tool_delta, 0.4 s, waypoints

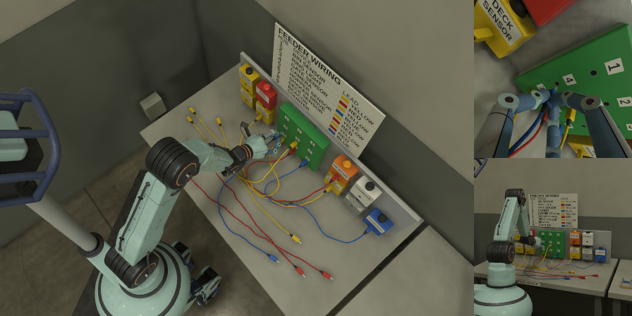R 88 1208 610, 71 39 58, 70 -46 -55, 6, tips 0 -14 145, 4 2 141, -12 8 145. Base. Camera 1343, -5 92 40, 100 5 0

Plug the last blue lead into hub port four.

R504502513500499500494t498516491i500500500m515481487
